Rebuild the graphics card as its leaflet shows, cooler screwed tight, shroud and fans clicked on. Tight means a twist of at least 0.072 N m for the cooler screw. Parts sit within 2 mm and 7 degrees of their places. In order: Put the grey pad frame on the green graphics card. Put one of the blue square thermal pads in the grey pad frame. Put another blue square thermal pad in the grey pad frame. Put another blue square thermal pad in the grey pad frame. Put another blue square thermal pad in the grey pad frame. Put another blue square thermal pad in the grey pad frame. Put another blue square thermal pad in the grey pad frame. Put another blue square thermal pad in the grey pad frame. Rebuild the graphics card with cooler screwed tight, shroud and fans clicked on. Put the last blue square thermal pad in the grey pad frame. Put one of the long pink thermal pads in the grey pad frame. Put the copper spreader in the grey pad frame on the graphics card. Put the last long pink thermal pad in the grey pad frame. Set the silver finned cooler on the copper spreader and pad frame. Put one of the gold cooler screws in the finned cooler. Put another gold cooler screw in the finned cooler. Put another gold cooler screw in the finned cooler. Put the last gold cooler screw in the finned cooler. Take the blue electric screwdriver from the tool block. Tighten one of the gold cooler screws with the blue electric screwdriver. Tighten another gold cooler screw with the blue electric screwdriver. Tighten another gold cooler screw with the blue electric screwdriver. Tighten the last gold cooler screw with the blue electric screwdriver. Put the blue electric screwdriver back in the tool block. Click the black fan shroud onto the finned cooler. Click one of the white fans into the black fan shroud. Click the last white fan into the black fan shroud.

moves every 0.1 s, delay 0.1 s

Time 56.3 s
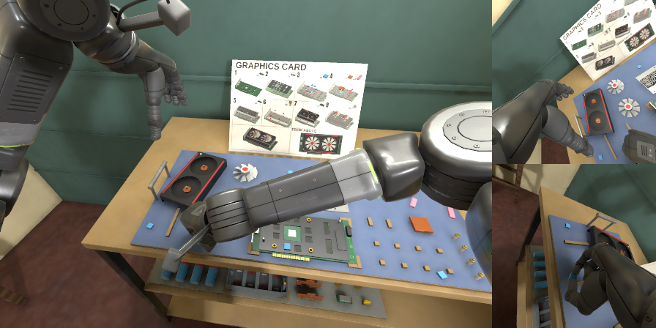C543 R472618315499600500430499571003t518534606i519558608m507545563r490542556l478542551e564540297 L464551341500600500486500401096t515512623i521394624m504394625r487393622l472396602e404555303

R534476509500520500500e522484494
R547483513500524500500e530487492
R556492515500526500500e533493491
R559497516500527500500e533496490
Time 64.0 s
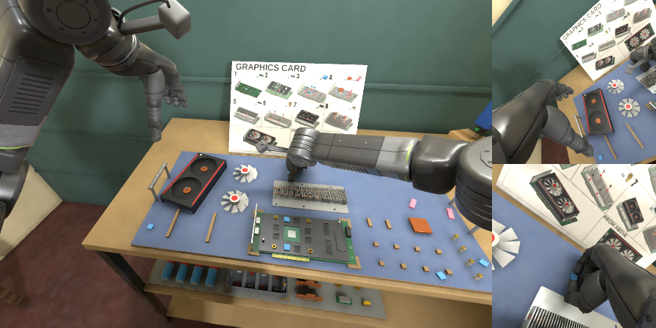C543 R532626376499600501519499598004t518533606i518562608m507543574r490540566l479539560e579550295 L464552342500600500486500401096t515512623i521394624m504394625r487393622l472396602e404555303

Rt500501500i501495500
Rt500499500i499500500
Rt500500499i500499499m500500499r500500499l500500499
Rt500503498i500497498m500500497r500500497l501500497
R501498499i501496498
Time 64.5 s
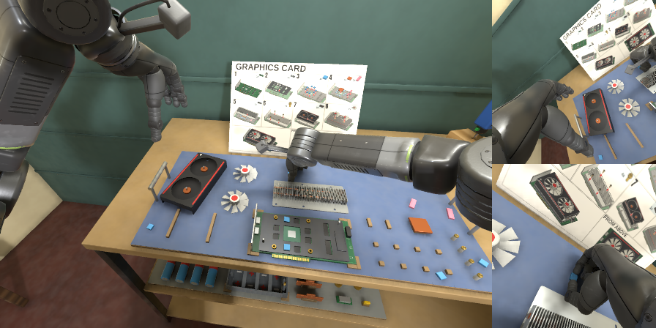C543 R532626376499600501519499598003t518533606i518560607m507543574r490540565l478539559e579550295 L464552342500600500486500401096t515512623i521394624m504394625r487393622l472396602e404555303

R501495499t501504498i501495498m500500497r500500497l501501497
R501492499m500500497r500500497l501500497
R500490499t500504498m500500497
R500493499t500505498i501495498m500500497r500500497l500500498
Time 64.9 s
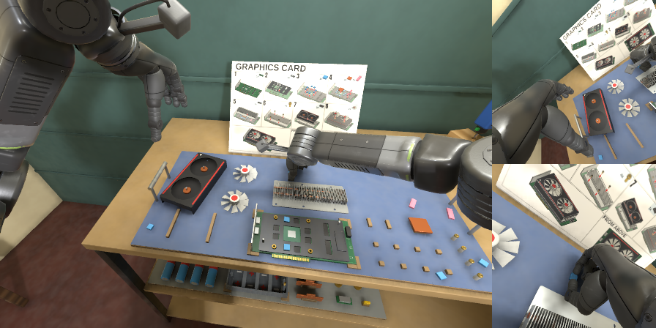C543 R532624376499600501518499598002t518534606i519559607m507543569r490540561l479539555e580549295 L464552342500600500486500401096t515512623i521394624m504394625r487393622l472396602e404555303

Rm500500497r500501497l500500498
Rm500500497l500500498
hold
Rm500500497r500501498l500501499
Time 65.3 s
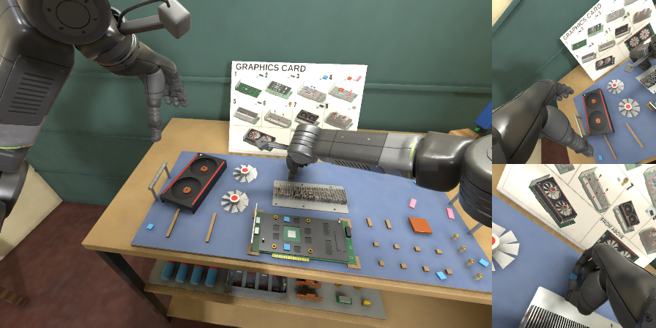C543 R532624376499600501518499598002t518534606i519559608m507543566r490541558l479539553e580549295 L464552342500600500486500401096t515512623i521394624m504394625r487393622l472396602e404555303

R501495499
R501490498
R501483493m500501499r499501499l500501499
R500479484
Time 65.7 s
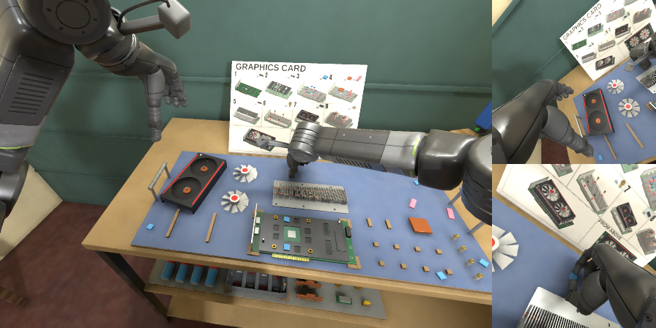C543 R532620375499600501519499598002t518534606i519559608m507544564r490542557l478541552e581547294 L464552342500600500486500401096t515512623i521394624m504394625r487393622l472396602e404555303

R499481470500499500500e517481492
R499488456e522480489
R498495447500498500500
R497498443
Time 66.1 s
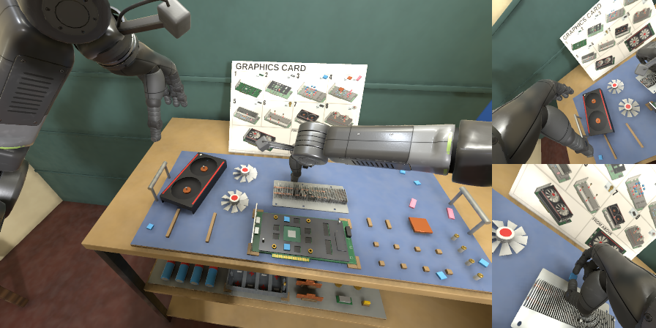C543 R531615360499600502517498599003t518534606i519559608m507544563r490542556l478541551e589539290 L464551341500600500486500401096t515512623i521394624m504394625r487393622l472396602e404555303

R497499441499499500500e520490488
R497500442499499500500e515492490
R497504448e511497493
R498510458499499500500e508504496
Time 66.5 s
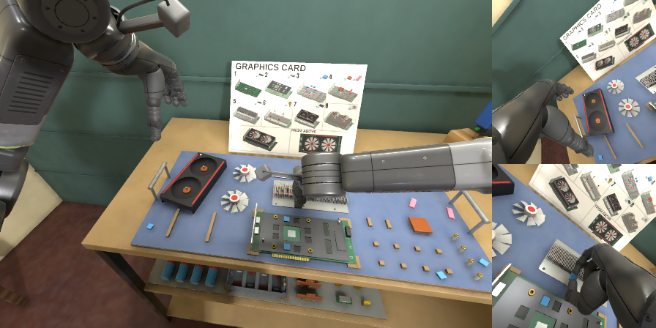C543 R530615338499600502516498599003t518534606i519559608m507544563r490542556l478541551e596537286 L464551342500600500486500401096t515512623i521394624m504394625r487393622l472396602e404555303

R499514473499499500500e505507499
R500515487
R500511495
hold
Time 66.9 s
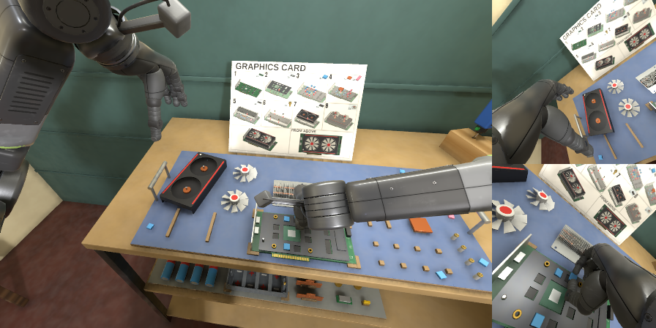C543 R530621331499600501515499599003t518534606i519559608m507544563r490542556l478541551e597539286 L464551342500600500486499401096t515512623i521394624m504394625r487393622l472396602e404555303

hold
R500499499
hold
hold
R500501500
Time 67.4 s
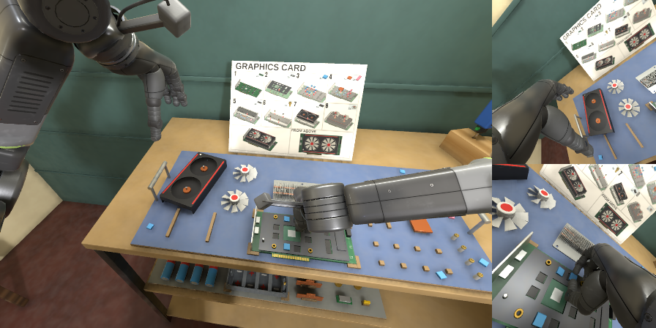C543 R530621331499600501515499599003t518534606i519559608m507544563r490542556l478541551e597540286 L464551342500600500486500401096t515512623i521394624m504394625r487393622l472396602e404555303

R500502500500499500500
R501503500
R501503500
R501503500
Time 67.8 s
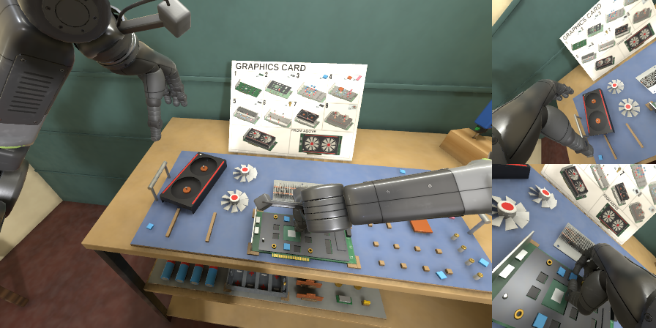C543 R530622331499600501514499599003t518534606i519559608m507544563r490542556l478541551e597541286 L464551342500600500486500401096t515512623i521394624m504394625r487393622l472396602e404555303

hold
hold
hold
Rt500503499
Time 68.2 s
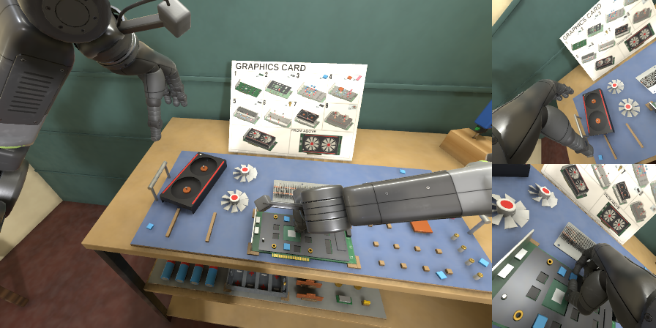C543 R530623332499600501514499599003t518534606i519559608m507544563r490542556l478541551e597541287 L464551342500600500486500401096t515512623i521394624m504394625r487393622l472396602e404555303

Rt500501499i500498499
Rt500499500i500501500
Ri500502500
R500499500t500499500
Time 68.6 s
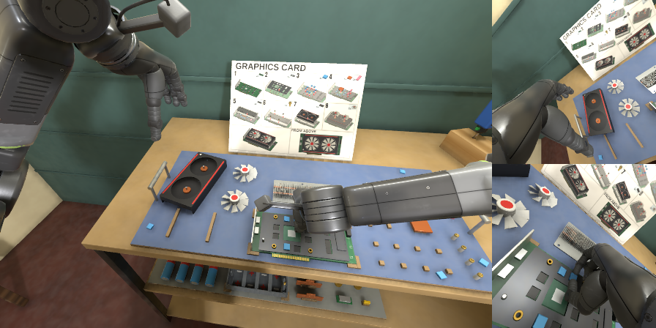C543 R530623332499600501514499599004t518533606i519560608m507544563r490542556l478541551e597541287 L464551342500600500486500401096t515512623i521394624m504394625r487393622l472396602e404555303

R500499498i500502500m500499504r500499502l500499502
R500499496m500499507r500499504l501498505
Ri499501500m500499507l500499504
R501498499t500497500i499503500m499500506r500499506
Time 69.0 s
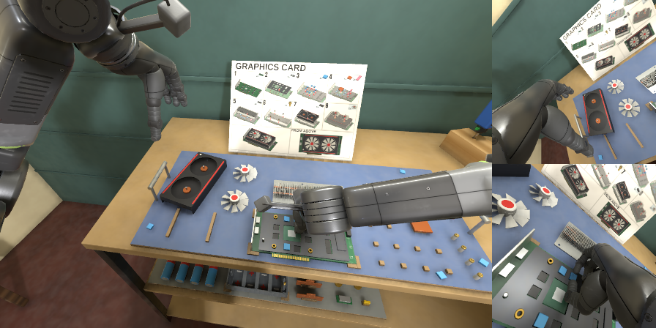C543 R530623331499600501514499599005t518533606i518561608m507543570r490541560l478540555e597541286 L464551342500600500486500401096t515512623i521394624m504394625r487393622l472396602e404555303

R501496500i499503500m499500504l500500502
R500492501r500499505
R500487500m500500502r500500502l501500502
R500483499r500500502l501500502
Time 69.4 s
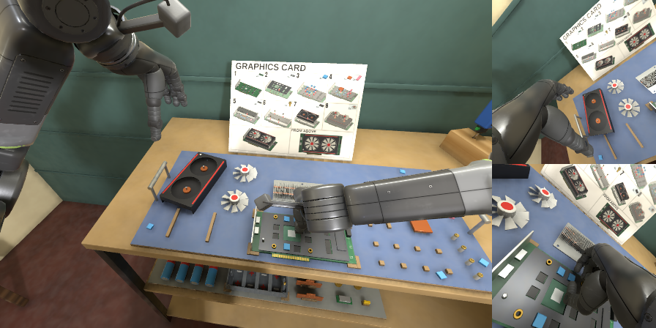C543 R530620331499600501514499599009t518530606i518564608m506543574r490540565l478539557e597540286 L464551342500600500486500401096t515512623i521394624m504394625r487393622l472396602e404555303

R501487499
hold
Rl500500501
hold
R500499499
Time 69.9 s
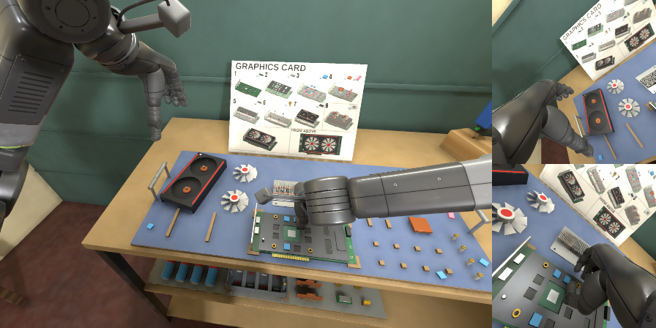C543 R530618331499600501514499599009t518530606i518564608m506543574r490540566l478539559e598538285 L464551342500600500486500401096t515512623i521394624m504394625r487393622l472396602e404555303

R500494499e497494500
R500485499
R500473499
R500463498
R500453498e504473490
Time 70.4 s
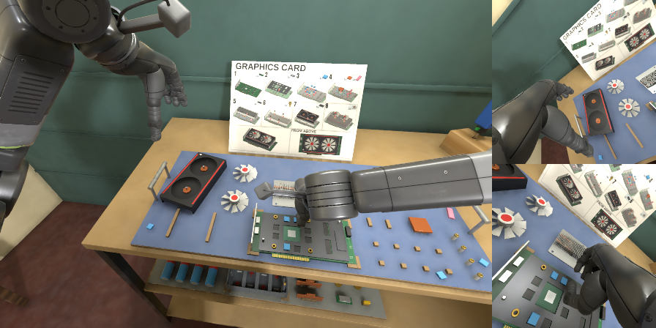C543 R530611331499600501514499599009t518530606i518564608m506543574r490540566l478539559e599532283 L464551342500600500486500401096t515512623i521394624m504394625r487393622l472396602e404555303

R500444499e501468487
R502439499500499500500t499499500i500501500e504467483
R505439497500498500500
R517449494500495500500
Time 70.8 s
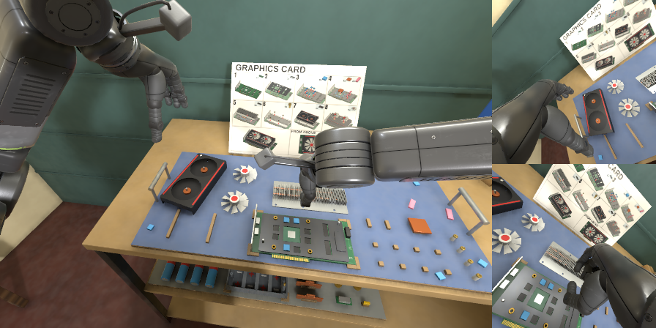C543 R530590331499600501513499599010t518529606i518565608m506543574r490540566l478539559e601521277 L464552342500600500486500401096t515512623i521394624m504394625r487393622l472396602e404555303

R533465492500492500500
R545483501500489500500
R546493521500488500500e531515476
R546499536500488500500e521516485
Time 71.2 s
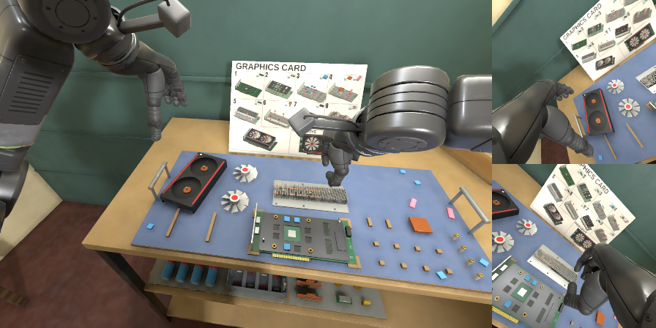C543 R543577331499600501502499600011t517529606i518565608m506543574r490540566l478539559e614522266 L464551342500600500486500401096t515512623i521394624m504394625r487393622l472396602e404555303

R546500539500488500500
R550499528500489500500
R555499511500489500500
R554498490501492500500
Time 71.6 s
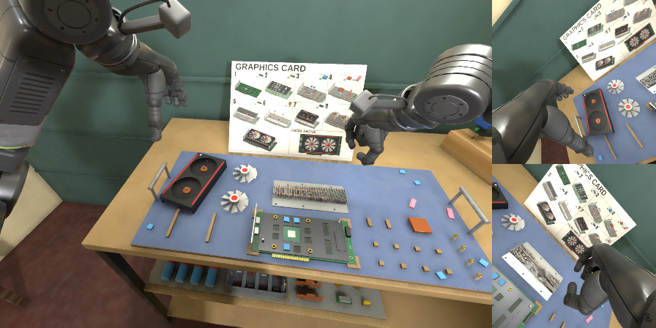C543 R561577344499600500486500599011t517529606i518565608m506543574r490540566l478539559e621529259 L464552342500600499486499401096t515512623i521394624m504394625r487393622l472396602e404555303

R548498470e528515456
R538499455e526514451
R529499447e523514447
R522498444
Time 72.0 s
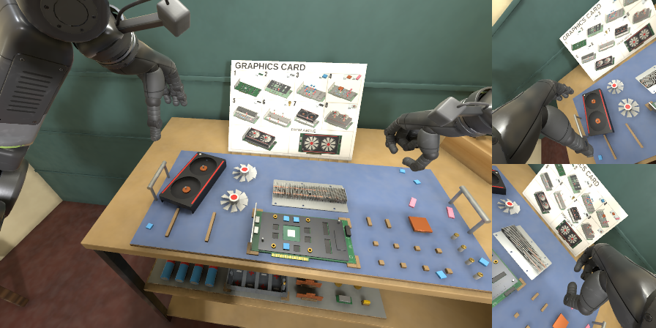C543 R580577330499600502481498598011t517529606i518565608m506543574r490540566l478539559e632535240 L464551342500600500486500401096t515512623i521394624m504394625r487393622l472396602e403555303

R517500440
R518500443
R524500448
R531509458
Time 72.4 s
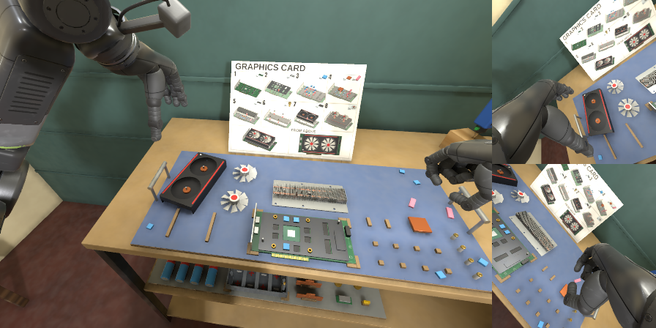C543 R587577310499600502481498598011t517529606i518565608m506543574r490540566l478539559e637546219 L464551342500600500486500401096t515512623i521394624m504394625r487393622l472396602e403555303

R536522470
R531538482
R517550492
R504556497
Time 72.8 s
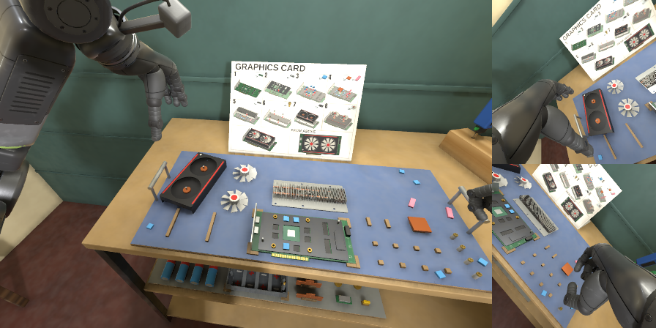C543 R600588300498600501481498598011t517529606i518565608m506543574r490540566l478539559e636555204 L464551342500600500486500401096t515512623i521394624m504394625r487393622l472396602e403555304

R499559498
R499555499e499503498
R499550499e499502502
R499539499
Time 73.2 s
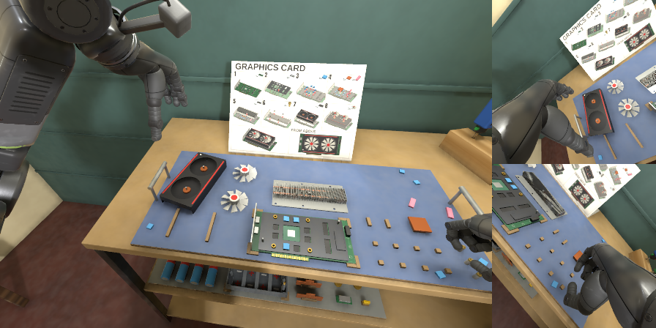C543 R601611299499600501481499598011t517529606i518565608m506543574r490540566l478539559e636556203 L464551342500600500486500401096t515512623i521394624m504394625r487393622l472396602e403555304

R499527499
R499516499
R499506500
hold
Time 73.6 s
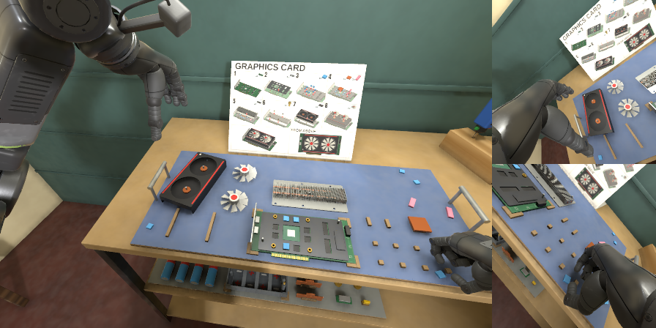C543 R600621299499600501481499598011t517529606i518565608m506543574r490540566l478539559e636556204 L464551342500600500486500401096t515512623i521394624m504394625r487393622l472396602e403555304

hold
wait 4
R498499500
hold
hold
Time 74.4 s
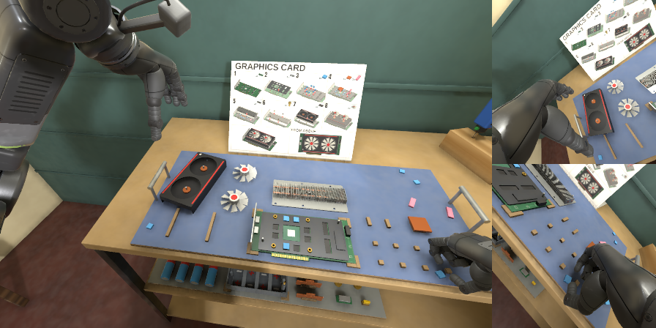C543 R600622299499600501481499598011t517529606i518565608m506543574r490540566l478539559e636556205 L464551342500600500486500401096t515512623i521394624m504394625r487393622l472396602e403555304

hold
R499504499
R498508498
R498509498
R498506499
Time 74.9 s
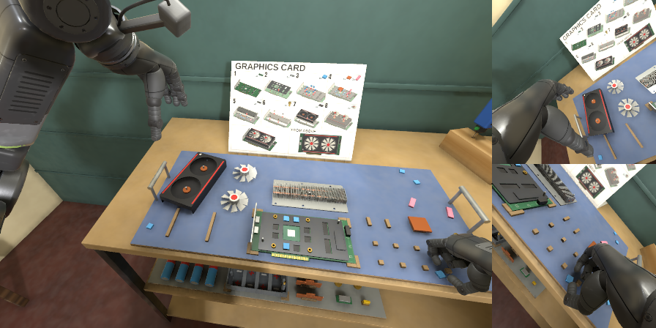C543 R600624299499600501481499598011t517529606i518565608m506543574r490540566l478539559e636555205 L464551342500600500486500401096t515512623i521394624m504394625r487393622l472396602e403555304

R499503500
R499502499
hold
hold
